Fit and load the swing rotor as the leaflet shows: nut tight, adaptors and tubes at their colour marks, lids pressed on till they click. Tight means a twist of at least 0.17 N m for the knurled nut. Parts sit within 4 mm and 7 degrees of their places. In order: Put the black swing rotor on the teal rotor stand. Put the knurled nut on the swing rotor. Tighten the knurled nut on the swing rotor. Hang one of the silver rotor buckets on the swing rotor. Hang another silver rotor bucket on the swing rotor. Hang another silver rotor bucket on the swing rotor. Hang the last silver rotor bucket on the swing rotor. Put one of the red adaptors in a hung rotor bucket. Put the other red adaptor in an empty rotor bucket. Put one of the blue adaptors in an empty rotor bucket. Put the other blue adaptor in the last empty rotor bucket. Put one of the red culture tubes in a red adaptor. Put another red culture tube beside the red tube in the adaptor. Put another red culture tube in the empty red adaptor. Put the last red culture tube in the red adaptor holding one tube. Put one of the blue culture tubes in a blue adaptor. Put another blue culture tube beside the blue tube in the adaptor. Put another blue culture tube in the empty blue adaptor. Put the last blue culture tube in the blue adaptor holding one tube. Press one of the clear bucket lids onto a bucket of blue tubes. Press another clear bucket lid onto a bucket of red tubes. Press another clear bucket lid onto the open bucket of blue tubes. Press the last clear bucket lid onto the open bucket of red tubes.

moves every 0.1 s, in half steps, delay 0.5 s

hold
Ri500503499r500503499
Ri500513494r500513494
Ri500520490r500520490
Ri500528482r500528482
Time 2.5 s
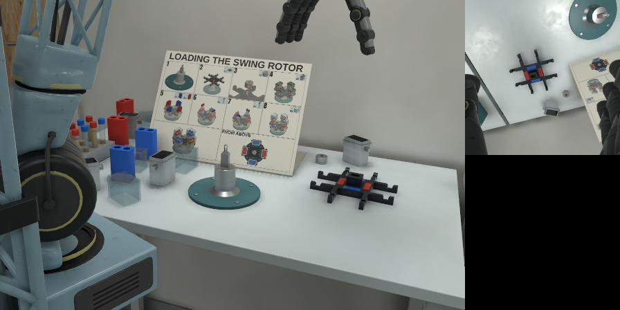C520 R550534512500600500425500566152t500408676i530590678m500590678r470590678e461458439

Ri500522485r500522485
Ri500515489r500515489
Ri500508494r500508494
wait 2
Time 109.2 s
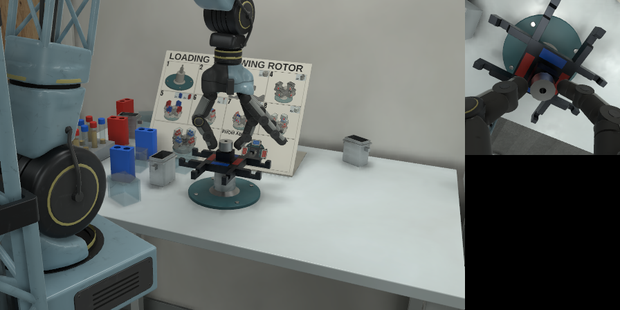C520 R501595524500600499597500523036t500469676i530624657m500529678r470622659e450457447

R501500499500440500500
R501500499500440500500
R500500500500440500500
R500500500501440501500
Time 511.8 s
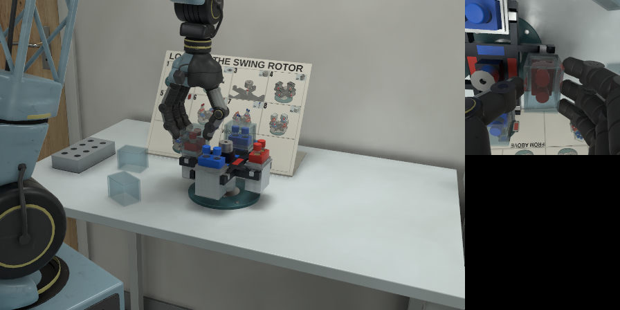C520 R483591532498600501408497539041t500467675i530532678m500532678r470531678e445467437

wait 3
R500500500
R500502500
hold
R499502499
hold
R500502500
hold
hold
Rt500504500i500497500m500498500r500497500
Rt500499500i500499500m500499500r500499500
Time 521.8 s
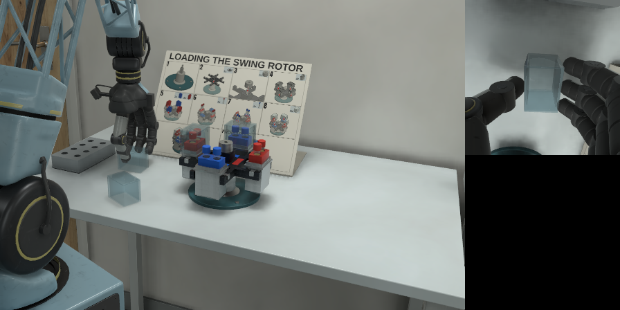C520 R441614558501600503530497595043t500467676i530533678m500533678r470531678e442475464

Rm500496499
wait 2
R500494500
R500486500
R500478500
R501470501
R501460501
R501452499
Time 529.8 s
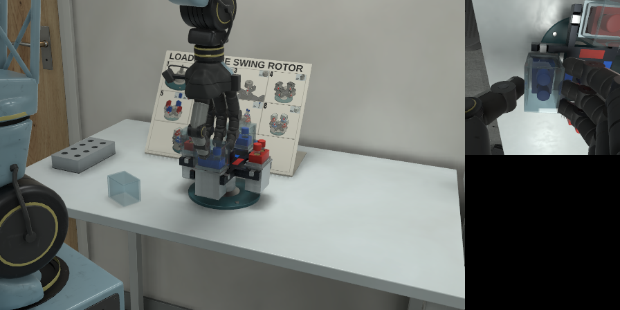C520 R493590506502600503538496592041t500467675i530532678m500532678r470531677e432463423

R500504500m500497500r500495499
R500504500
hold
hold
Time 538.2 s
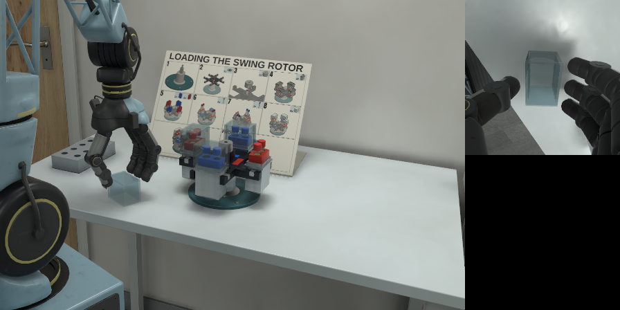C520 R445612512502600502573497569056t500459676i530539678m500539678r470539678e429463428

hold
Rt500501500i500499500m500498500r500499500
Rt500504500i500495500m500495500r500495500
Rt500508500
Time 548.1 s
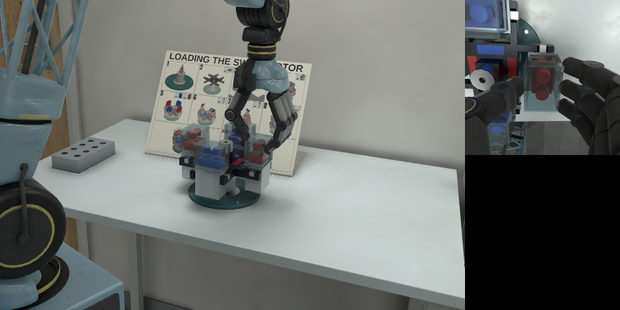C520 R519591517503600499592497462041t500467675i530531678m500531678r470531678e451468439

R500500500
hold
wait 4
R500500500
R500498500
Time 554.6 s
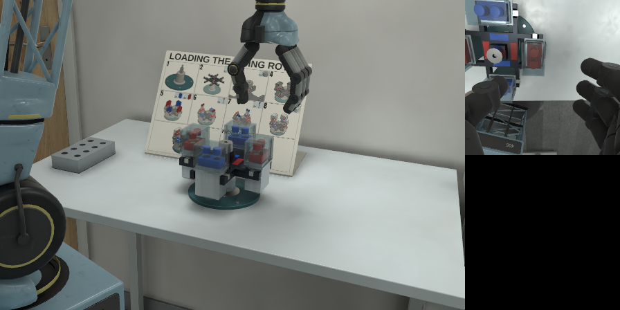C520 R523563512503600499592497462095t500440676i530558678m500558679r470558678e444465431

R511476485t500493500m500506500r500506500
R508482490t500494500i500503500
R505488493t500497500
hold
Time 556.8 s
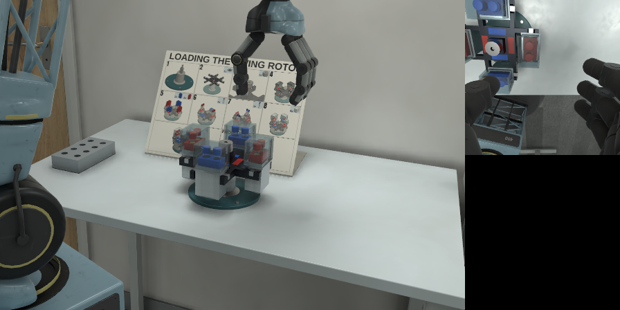C520 R523563512502600499592498462094t500435676i530554678m500553678r470554678e445465432

R497538503t500510500
R500532500t500501500i500499500m500499500r500499500
R501522499t500503499i500497499m500497499r500497499
R500512500i500499500m500499500r500499500
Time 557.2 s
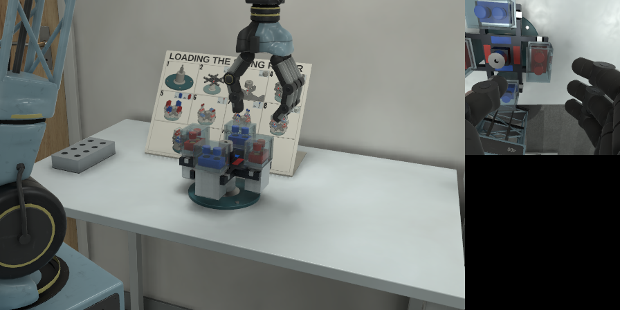C520 R520574516503600498592497462072t500446676i530542678m500541678r470541678e446466435

R500506500t500505500
Rt500505500
R500500500t500505500
Rt500502500i500498500m500498500r500498500
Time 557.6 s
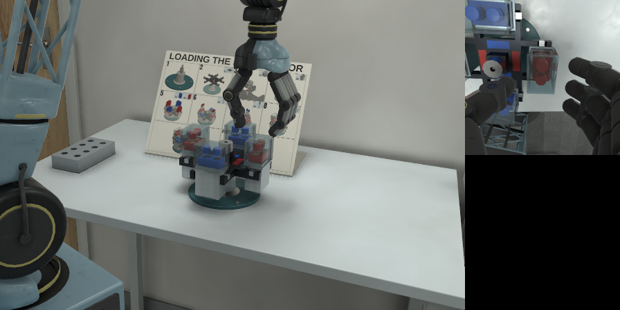C520 R519581517503600498592497461064t500452676i530540678m500539678r470540678e448467437

Rt500501500i500500499m500501500r500499500
R500504500t500501500m500501500
R500510500i500501500m500501500r500501500
R500512500
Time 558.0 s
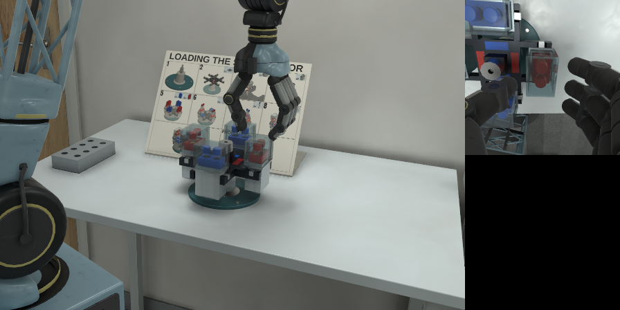C520 R519582517503600499592497461058t500457676i530539678m500539678r470539678e448467437

R500512500t500501500
R499512499
R501512499
R501512499
R500512500
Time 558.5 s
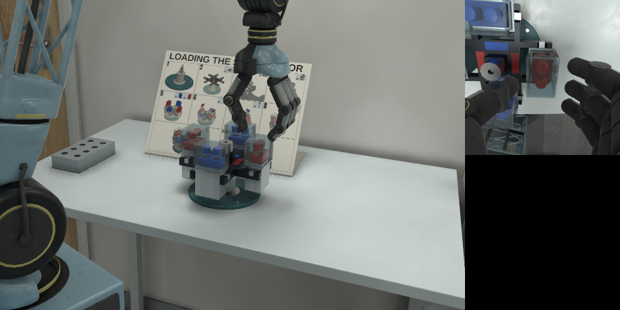C520 R519583517503600499592497461058t500458676i530539678m500539678r470539678e449467437

R499512499
R500510500
R500510500
R500510500
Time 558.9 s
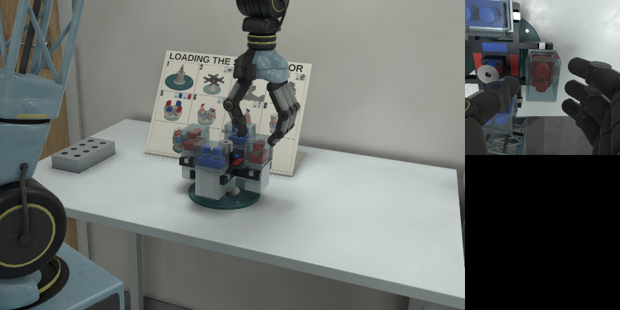C520 R519586517503600499592497461058t500458676i530539678m500539678r470539678e450468438

R499510499
R499510499
R500508500
hold
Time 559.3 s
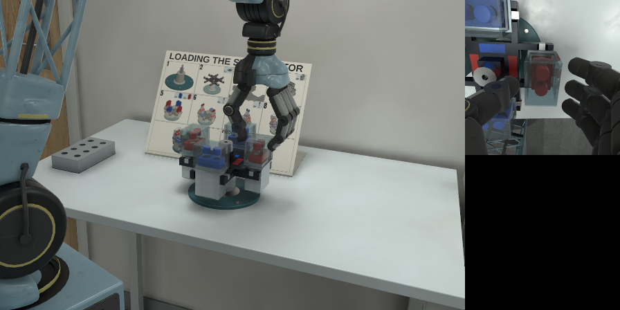C520 R519589517503600499592497461058t500458676i530539678m500539678r470539678e450468439

R500500500
hold
Rt500501500i500499500m500499500r500498500
Rt500505500i500495500m500495500r500495500
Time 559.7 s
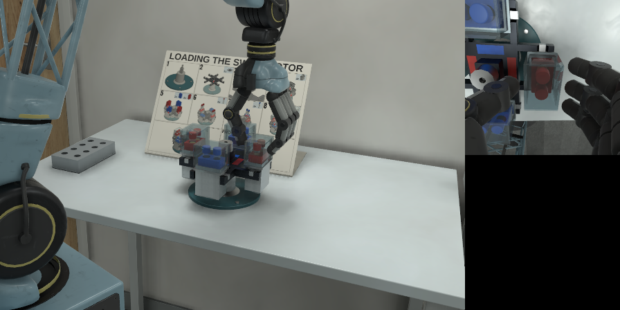C520 R519591516503600499592497461058t500458676i530539678m500539678r470539678e451468439

Rt500508500i500492500m500492500
Rt500505500i500495500m500495500r500495500
Rt500505500i500495500m500495500r500495500
Rt500505500i500496500m500496500r500495500
Rt500503500i500498500m500498500r500499500
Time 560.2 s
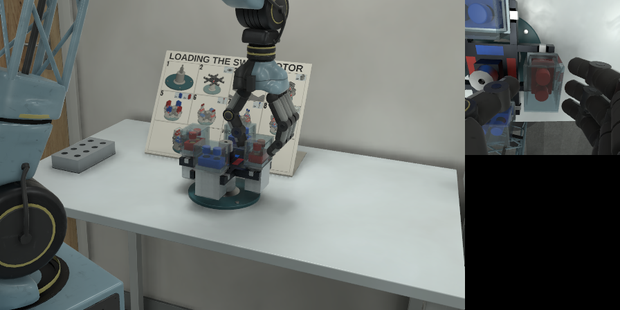C520 R519591517503600499592497461056t500459676i530538678m500538678r470538678e451468439

Rt500506498i500497499m500497499r500498499
Rt500509498i500496499m500496499r500497499
hold
Rt500509498i500495499m500495499r500495499
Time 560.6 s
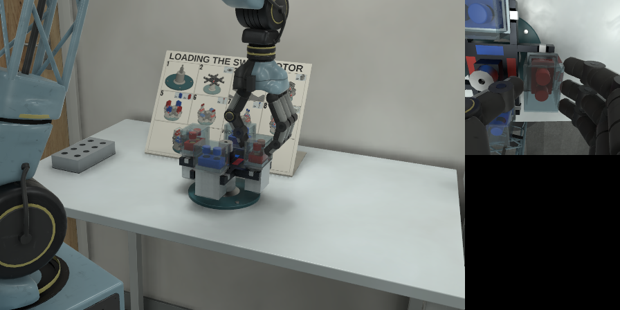C520 R519591516503600499592497461043t500465676i530532678m500532678r470532678e451468439

Ri500494499
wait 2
R500498500500498500500
hold
R500498503500498500500
R500500503500498500500
R500500503500496500500
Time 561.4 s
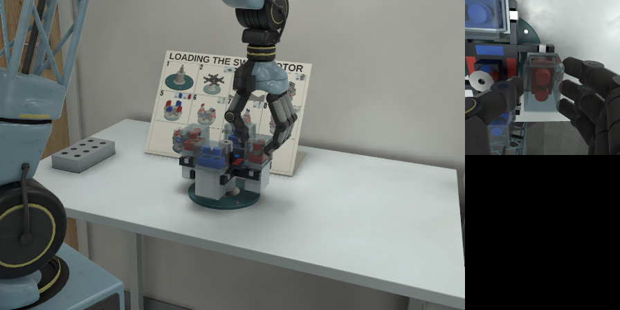C520 R519591516503600499592497461041t500467676i530531678m500531678r470531678e451468439

hold
R501500501500496500500
R501498501
hold
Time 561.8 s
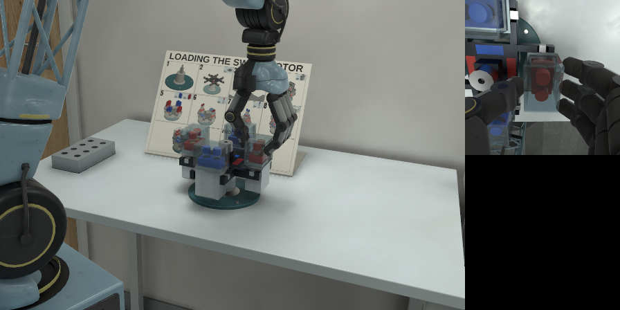C520 R519591517503600499593497463041t500467676i530531678m500531678r470531678e451468439

R500500503
hold
hold
hold
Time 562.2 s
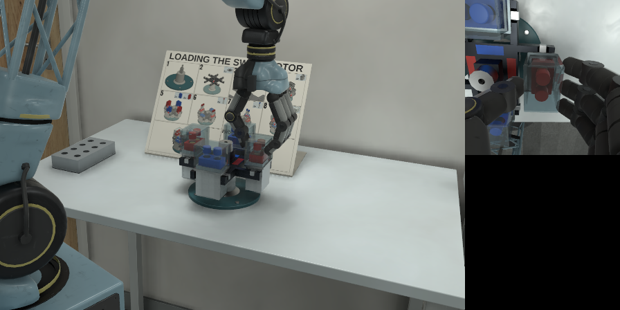C520 R520591517503600499594496465041t500467676i530531678m500531678r470531678e451468439

hold
Rt500505499i500497500m500497500r500498500
Rt500501500i500499500m500499500r500499500
Rt500499500i500501500m500501500r500501500
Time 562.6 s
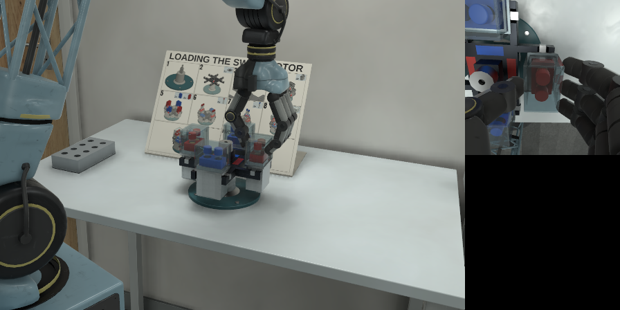C520 R520591517503600499594496465041t500467676i530531678m500531678r470531678e451468440

hold
Rt500499500i500501500m500501500r500501500
Rt500499500i500501500m500501500r500501500
Rt500495500i500505500m500505500r500505500
Rt500493500i500506500m500506500r500506500
Rt500494500
hold
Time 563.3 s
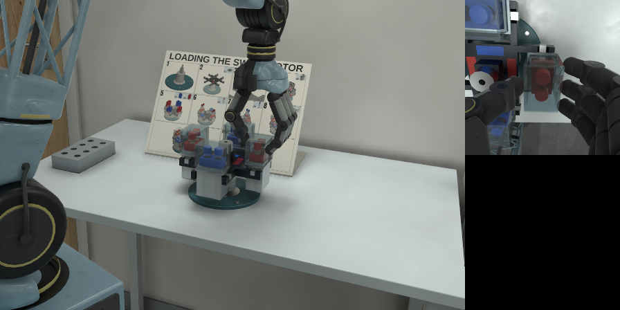C520 R520591518503600499594496465044t500465676i530533678m500533678r470533678e451468440

hold
hold
hold
hold
hold
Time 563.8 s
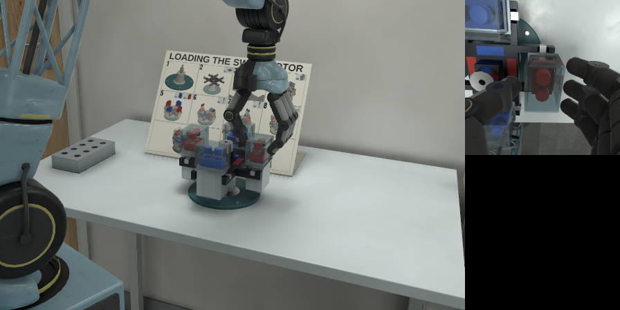C520 R520591518503600499594496465056t500459676i530539678m500538678r470538678e451468440

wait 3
R500494500
R500486500
R500476500
R501470499
R501464499
R500464500
R500468500
R500476500
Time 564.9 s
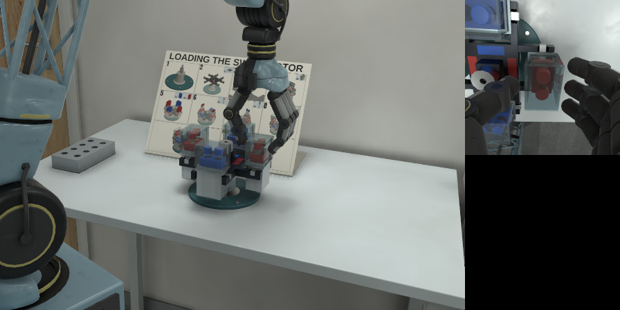C520 R520589518503600499594496465057t500459676i530539678m500539678r470539678e451468439

R500482500
R500488500
hold
hold
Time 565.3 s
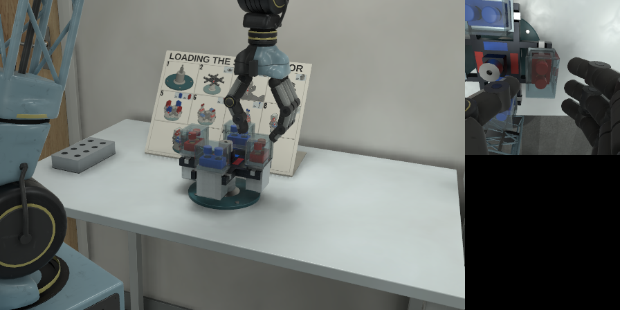C520 R520582517503600499594496465057t500459676i530539678m500539678r470539678e448467437

hold
R499494499t500497500i500503500m500503500r500503500
R499486499t500494500i500507500m500507500r500507500
R500474497t500490500i500510500m500510500r500510500
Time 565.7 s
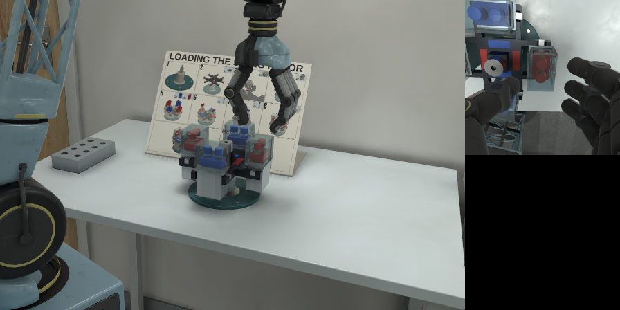C520 R520578517503600499594496465057t500459676i530539678m500539678r470539678e448467436

R502464496t500488500i500511500m500512500r500512500
R508454488501498501500t500487500i500512500m500512500r500512500
R515448478t500487500i500512500m500512500r500512500
R523442471500500503500t500487500i500512500m500512500r500512500
R527438467t500488500i500512500m500512500r500512500
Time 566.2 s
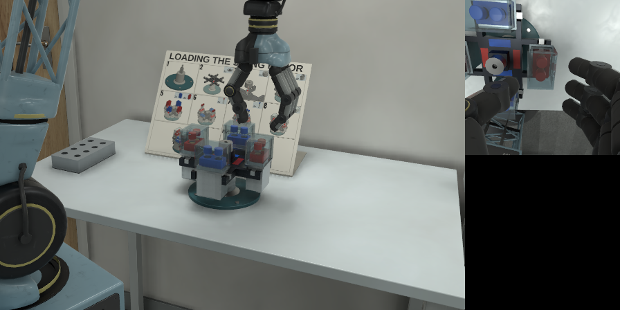C520 R519576517503600499594496465063t500456676i530543678m500542678r470542678e447466435

R527442467500500503500t500487500i500512500m500512500r500512500
R524448470t500487499i500512499m500512499r500512499
R521456476500500503500t500487499i500512499m500511499r500512499
R518462478t500489500i500512500m500511500r500512500
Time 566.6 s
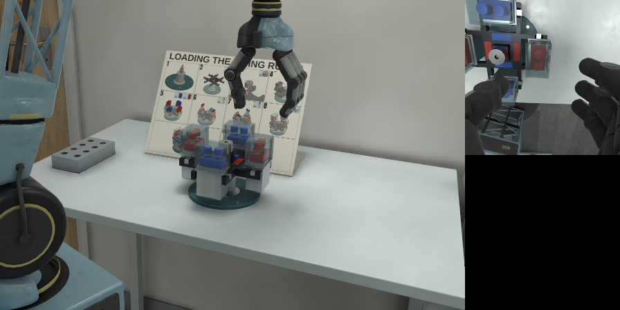C520 R522566514503600500594497466091t500442676i530556679m500556678r470556678e444465432

R516468482t500492500i500508500m500508500r500508500
R514476485t500493500
R509484489
R505490493501500501500t500498500
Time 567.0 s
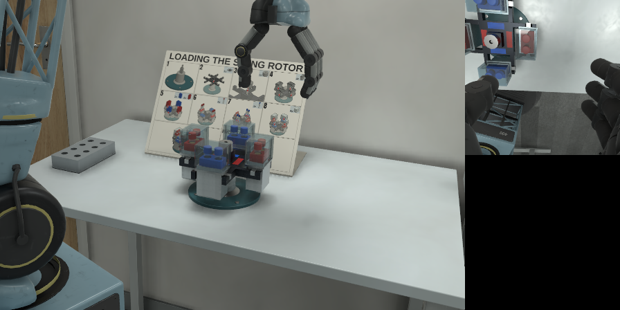C520 R527554507501600500594499466120t500428676i530571678m500571678r470571678e443465429

R503496497
hold
hold
hold
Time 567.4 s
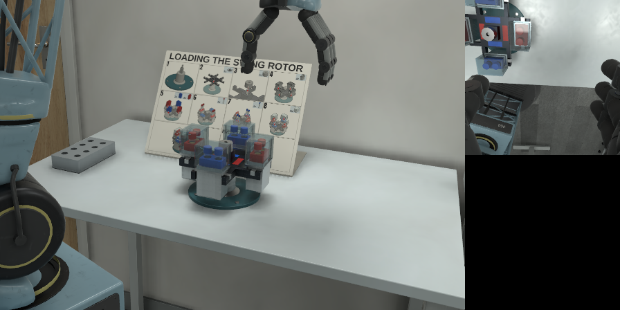C520 R530547504500600500594500466139t500418676i530580678m500580678r470580678e443465428

hold
hold
hold
hold
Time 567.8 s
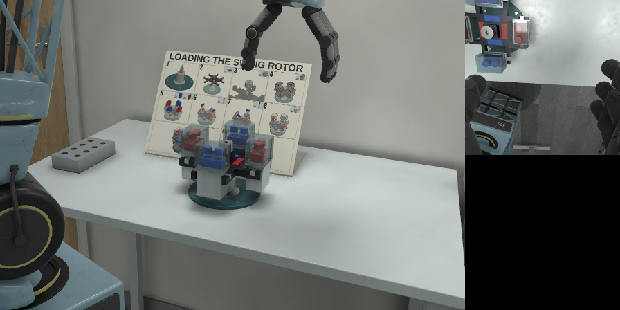C520 R531547503500600500594500466140t500417676i530580678m500580678r470580678e443465428

hold
hold
hold
hold
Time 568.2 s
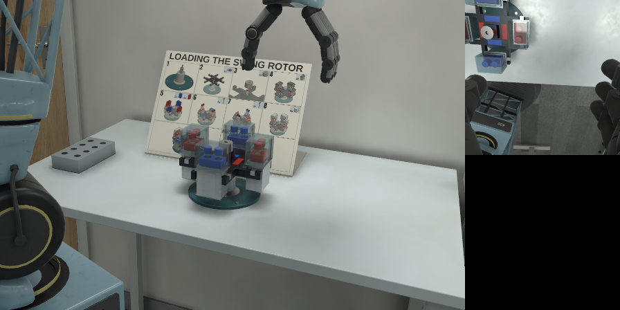C520 R531547503500600500594500466140t500417676i530580678m500580678r470580678e443465428

hold
hold
hold
hold
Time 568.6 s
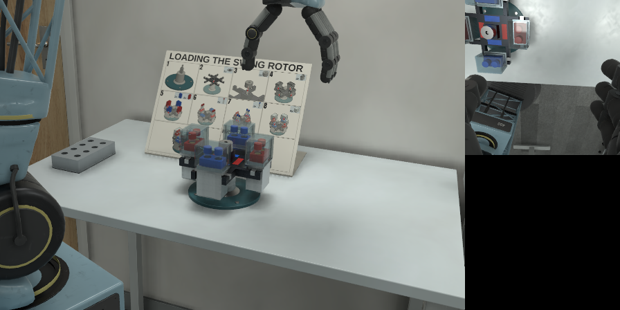C520 R531547503500600500594500466140t500417676i530580678m500580678r470580678e443465428

done
